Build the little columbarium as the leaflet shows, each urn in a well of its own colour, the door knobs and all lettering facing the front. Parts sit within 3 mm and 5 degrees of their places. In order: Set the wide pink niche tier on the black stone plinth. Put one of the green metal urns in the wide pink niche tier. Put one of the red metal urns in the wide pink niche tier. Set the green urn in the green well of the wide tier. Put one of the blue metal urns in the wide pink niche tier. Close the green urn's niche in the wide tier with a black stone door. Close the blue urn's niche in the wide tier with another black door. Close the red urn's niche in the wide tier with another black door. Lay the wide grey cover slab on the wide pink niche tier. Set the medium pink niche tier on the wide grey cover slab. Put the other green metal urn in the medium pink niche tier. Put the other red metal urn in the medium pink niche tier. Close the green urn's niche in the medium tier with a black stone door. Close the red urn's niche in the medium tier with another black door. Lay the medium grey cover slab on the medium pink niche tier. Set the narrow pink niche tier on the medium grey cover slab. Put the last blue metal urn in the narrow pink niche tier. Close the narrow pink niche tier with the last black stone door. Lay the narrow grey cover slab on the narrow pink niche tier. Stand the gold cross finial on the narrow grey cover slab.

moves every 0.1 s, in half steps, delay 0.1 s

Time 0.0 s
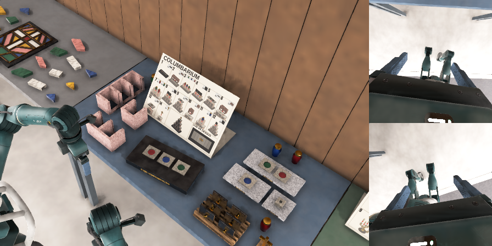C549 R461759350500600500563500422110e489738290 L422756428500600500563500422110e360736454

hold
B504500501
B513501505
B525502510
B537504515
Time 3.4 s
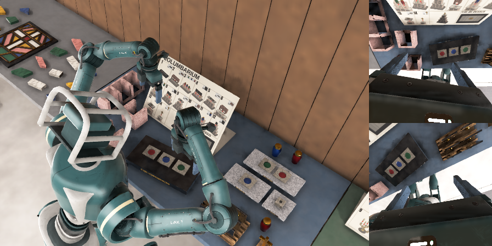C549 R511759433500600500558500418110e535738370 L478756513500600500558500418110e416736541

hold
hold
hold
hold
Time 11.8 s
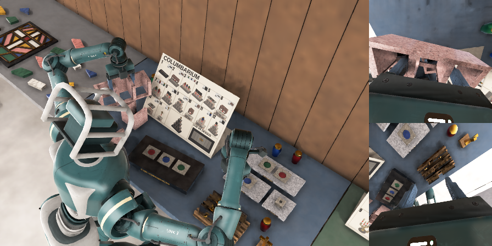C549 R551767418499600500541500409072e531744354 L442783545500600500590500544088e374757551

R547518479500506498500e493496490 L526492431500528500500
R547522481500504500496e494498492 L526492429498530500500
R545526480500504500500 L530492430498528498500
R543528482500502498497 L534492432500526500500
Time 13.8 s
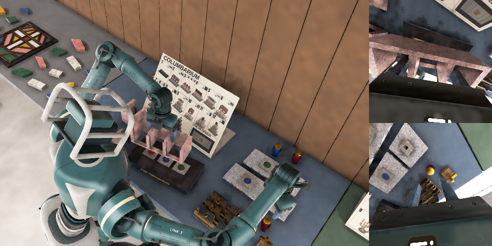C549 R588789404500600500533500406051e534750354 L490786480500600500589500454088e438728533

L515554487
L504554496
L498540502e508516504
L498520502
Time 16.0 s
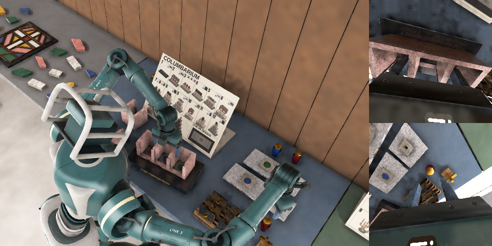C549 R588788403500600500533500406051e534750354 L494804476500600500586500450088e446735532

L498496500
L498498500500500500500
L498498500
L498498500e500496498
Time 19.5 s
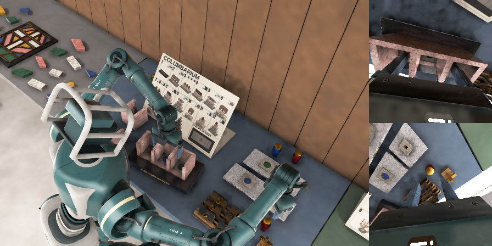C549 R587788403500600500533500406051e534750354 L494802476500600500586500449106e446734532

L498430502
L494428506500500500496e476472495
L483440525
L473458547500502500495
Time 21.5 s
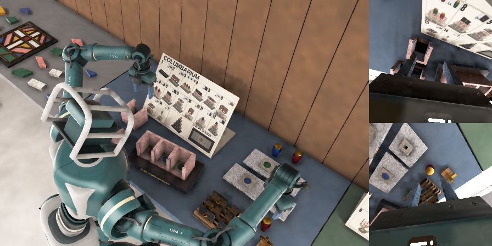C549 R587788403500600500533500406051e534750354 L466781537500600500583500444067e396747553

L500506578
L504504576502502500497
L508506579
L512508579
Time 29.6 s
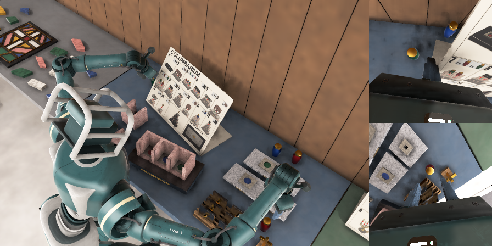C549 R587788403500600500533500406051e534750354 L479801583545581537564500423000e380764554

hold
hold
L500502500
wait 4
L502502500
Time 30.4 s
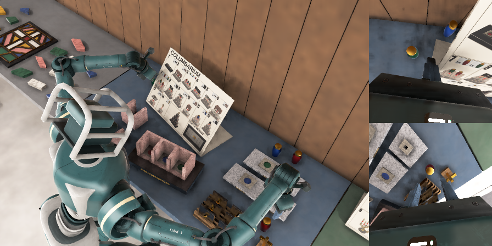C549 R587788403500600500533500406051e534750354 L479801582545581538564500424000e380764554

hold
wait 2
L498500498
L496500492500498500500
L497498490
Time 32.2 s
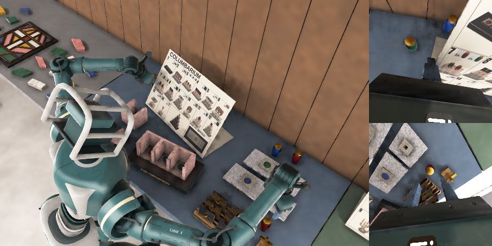C549 R587788403500600500533500406051e534750354 L476801576543581540568500427000e378765553

L497502488498498500500
L497502488
L496500492500498500500
hold
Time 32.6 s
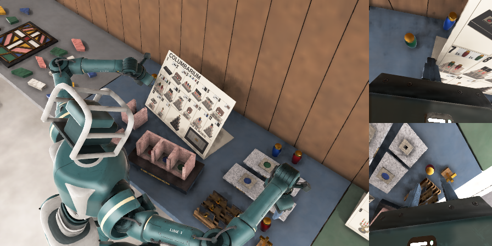C549 R587788403500600500533500406051e534750354 L475801573542581540569499428000e377765553

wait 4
L502498500
hold
hold
R500504500 L496498504
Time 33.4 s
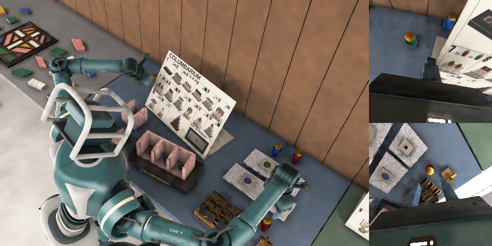C549 R587788403500600500533500406051e534750354 L475801573542581541570500428000e377765553

R502508500500500500503 L487498511500500500514
R502516500 L475498521500500500509
R502522500500500500497 L466494530500500500515
R502526500 L462494534
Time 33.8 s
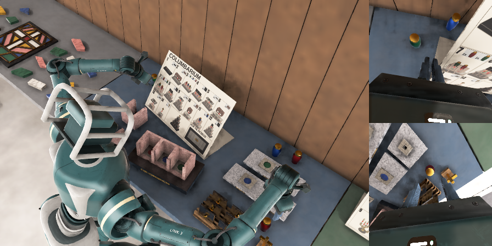C549 R588791403500600500533500406054e534751353 L471800576542581541570500428008e375766552

R502528500500500500495 L460494538498500502514
R502528500 L468496540494498508500
R502526500 L480500543487496513505
R502526500 L496502540483494517500
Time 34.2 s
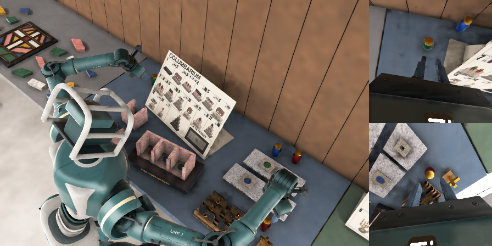C549 R588797403500600500533500406048e534753353 L464799584539584538570500429027e370769550

R502524500 L508504534481494521505e551466517
R502518502502500500503 L514504529481496521500
R500512500500500500503 L514504529481494519505
R500504500500500500496 L515508527479494519500
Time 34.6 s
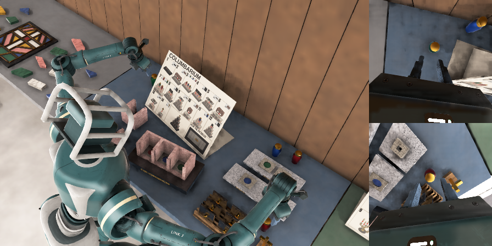C549 R589801403500600500533500406051e535755352 L466800592525593526573500431037e380763554

L517506527479494519505
L519504527479494519500
L519504523481496519503
L521504511481498517500
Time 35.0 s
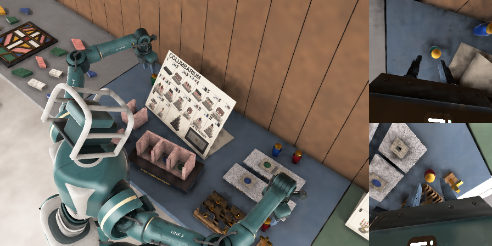C549 R589802403500600500533500406047e535755352 L469801598510599511576500435046e396758556

L526502499483498515500
L522500493489500509500
L515502491496502506500
L506500494
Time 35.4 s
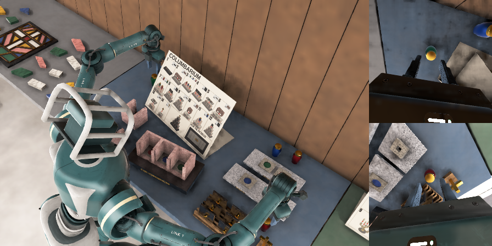C549 R589802403500600500533500406047e535755352 L474801598500600500576500435046e412756555

hold
L500500500
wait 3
R500500502
hold
hold
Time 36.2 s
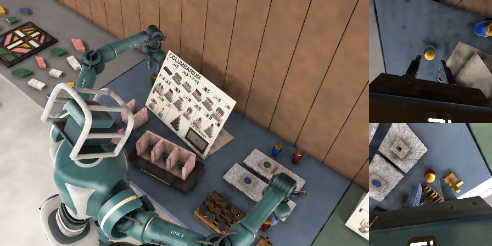C549 R589801404500600500533500406047e535755352 L475801597500600500576500435046e413756555

hold
R500506500 L498504500
R500510500500500500503 L498508502500500500503
R500516500 L500514502
R502522500500502500494 L500520500498500500497
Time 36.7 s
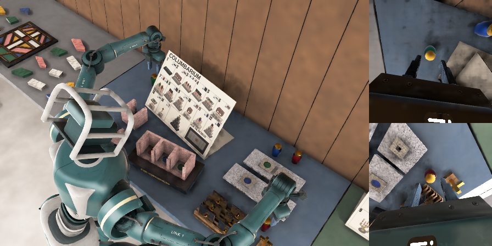C549 R589803404500600500533500406050e535756352 L474803597500600500576500435049e413756555

R502526500 L500526500
R502528500500500500497 L500528500500500500493
R502528500 L500526500
R500524500 L498522502
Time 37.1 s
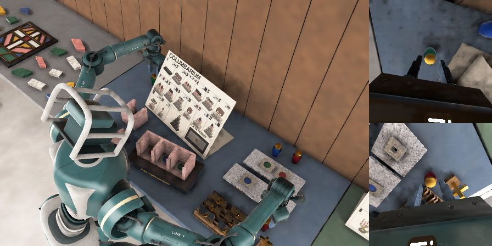C549 R589809404500600500532500405042e535758352 L474808597500600500576500435042e412759556

R500518500 L498516502
R500510500 L500510502
hold
hold
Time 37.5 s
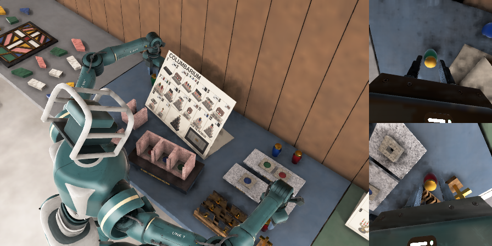C549 R589812404500600500532500405042e535759351 L474811598500600500576500435042e412760556

R500500500500500500493 L500500500500500500493
hold
L500500500500500500493
R500500500500500500493 L500500500500500500493
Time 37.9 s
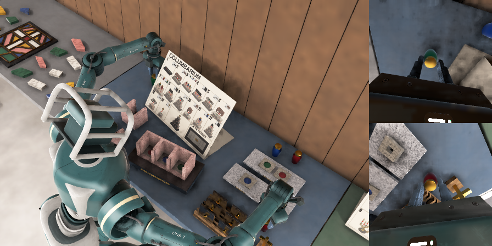C549 R589812404500600500532500405035e535759351 L474811598500600500576500435032e412760556

L498500500500500500493
R500500500500500500493 L498500500500500500493
hold
hold
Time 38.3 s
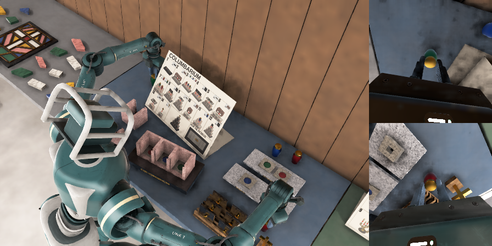C549 R589812404500600500532500405028e535759351 L474811598500600500576500435028e412760556

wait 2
R500494500e500490502 L496492500
R500486502 L490480499
R500472502 L480458499
R500464500 L470442496
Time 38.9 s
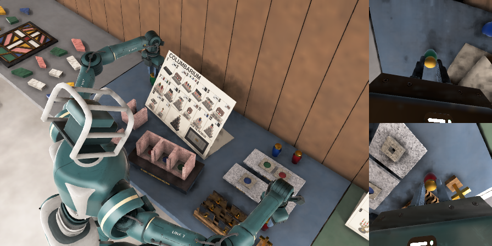C549 R589810404500600500532500405028e535758352 L472809598500600500576500435028e411759556

R500458498 L463434486
R498458500 L459436478500498500500
R498458500 L458446466500496500500
R500456500 L456456454
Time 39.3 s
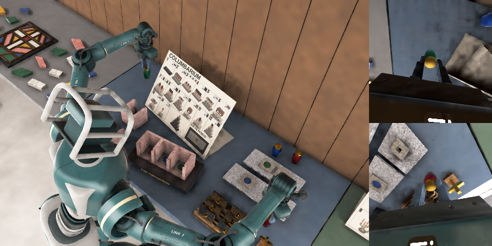C549 R589801404500600500532500405028e535755352 L464795594500600500576500436028e403755556

R500456500 L457460448498496500500e442494493
R500458500 L459462444498496500500
R500456500 L457462442500496500500
R498456502 L455462437500496500500
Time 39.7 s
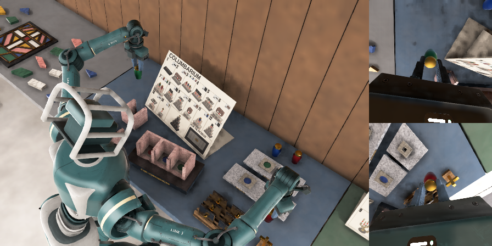C549 R589792404500600500532500405028e535752354 L455786582501600500578500438028e390754555

R492458504500498500500 L462464434498496500500
R486462505 L470470430498496502500
R477468509500496500500 L482474427498496502500
R467472512500494500500 L492478423
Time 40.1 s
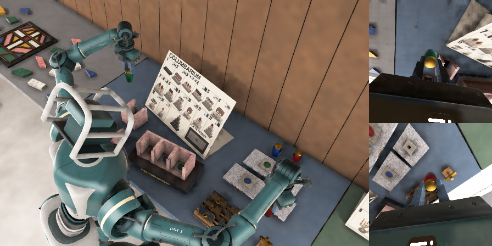C549 R587783405500600500533500406028e534749355 L447779568500600501580500440028e381756553

R463482514500492500500 L502484420498496500500
R461490514500492500500e491492487 L512490421e504482496
R461496514500492500500 L522496421498496500500
R461496514500492500500 L526498423
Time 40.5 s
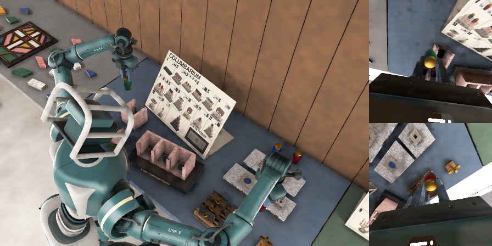C549 R579780408500600500539500408028e533747353 L448776551500600500582500442028e380755552

R461496514500492502500 L526500425500498500500
R461494514500492500500 L524500425500498500500
R459494514500494500500 L524498423498496500500
R459496514500494500500 L526498423e534466494
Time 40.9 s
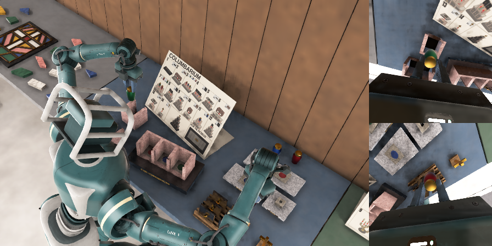C549 R570779411501600500544500410028e532747351 L454776534500600501583500444028e385750552

R461496514500492502500 L528500423498498500500
R461494516500492502500 L530500424500498500500
R459494518500492500500 L536500426500498500500
R459496516500492500500e496490498 L540500428498498500500e557458485
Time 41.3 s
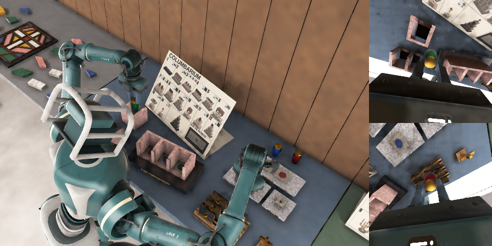C549 R561778415500600500549500413028e531747350 L460776518500600500584500446028e394742551

R463498514500492500500 L542500432498498500500
R465498512500494500500 L544498436
R473498511500496500500 L550500437500498498500
R484496507500496502500 L556500437e568466468
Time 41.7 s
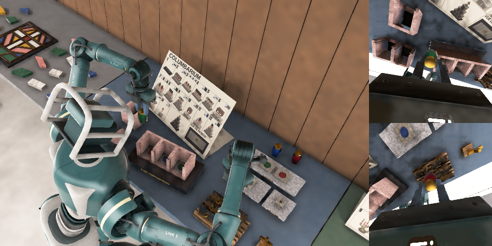C549 R553777418501600499554499416028e530746350 L469776503500600500585500447028e407734547

R492498504 L557500441500498500500
L559502443
L561504447e566480464
L561502447
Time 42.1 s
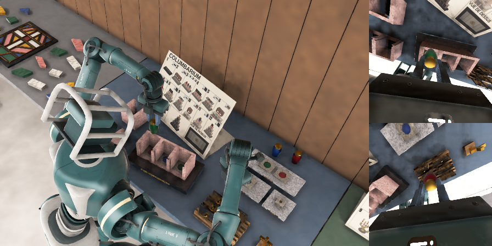C549 R552777418500600499555500416028e530746350 L482776490500600500585501448028e423728539

L559502447498498498500
L561502447
L561504447e561492447
R500498500 L561504445
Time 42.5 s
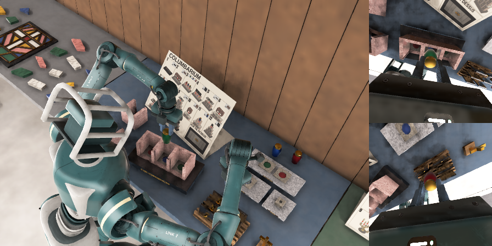C549 R552777418500600499555500416028e530745350 L496777478500600499586500449028e438725530

L559502451
L554502457500498500500
L540502466
L523500477
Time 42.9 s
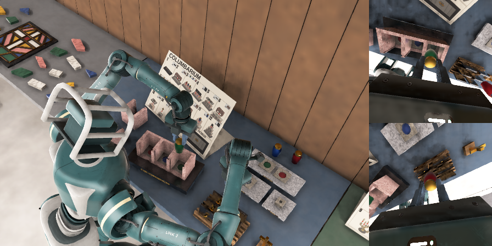C549 R552777418500600499555500416028e530745350 L508778468500600500586500450028e450725518

L509500490500500498500
hold
L500500500
hold
L500500502
L500508502
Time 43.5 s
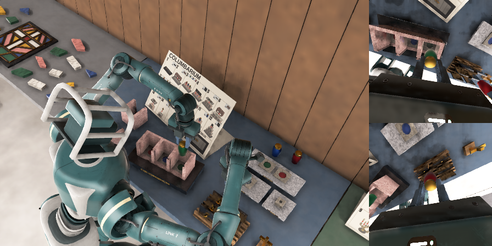C549 R552777418500600499555500416028e530745350 L510778466500600500586500450028e453726515

L500518504
L500534502
L500548500e508512504
L502554500
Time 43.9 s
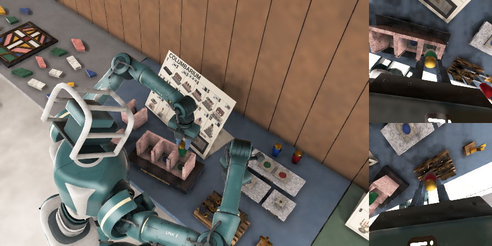C549 R552777418500600499555500416028e530746350 L510782466500600500586500450028e454727516

L500558500
L500556500
L498552500
L498536500
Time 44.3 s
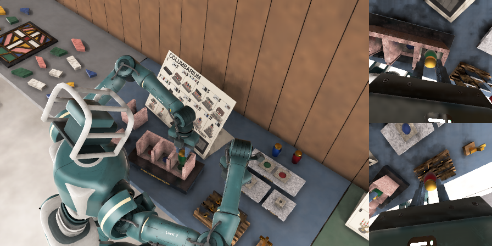C549 R552777418500600499555500416028e530746350 L510795466500600500586500450028e456731518

L498524500
hold
hold
L500498500
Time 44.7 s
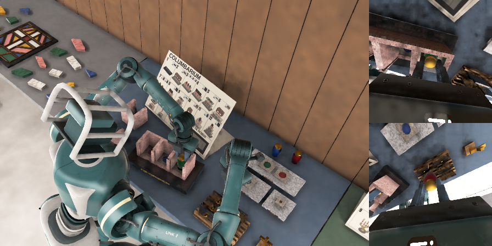C549 R552777418500600499555500416028e530746350 L510801466500600500586500450028e457734519

hold
L500500500
L500502500
L500504500
L498506500
L498506500
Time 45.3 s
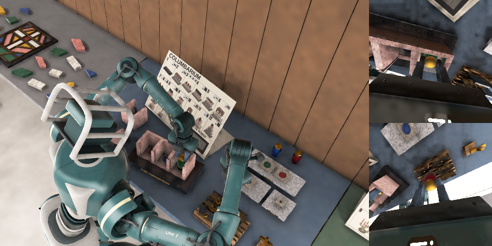C549 R552777418500600499555500416028e530746350 L510801466500600500586500450028e457734519

L500506500
L500506500
L500506500
L500500500
